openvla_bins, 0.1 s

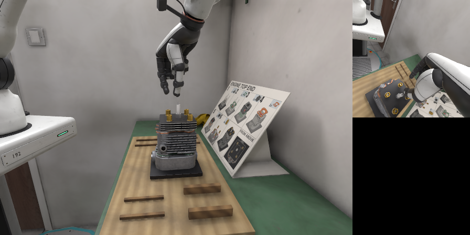R -17 -91 595, 2 96 27, -55 -22 81, 22, tips 21 36 177, 21 97 179, 9 62 106, -14 57 94, -30 55 85. Base. Camera 1144, -1 -96 -28

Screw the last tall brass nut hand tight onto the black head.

112 125 125 128 132 129 42 128 128 128 128 128 128 128 128 128 128 128 128 128 128 128 128 128 128
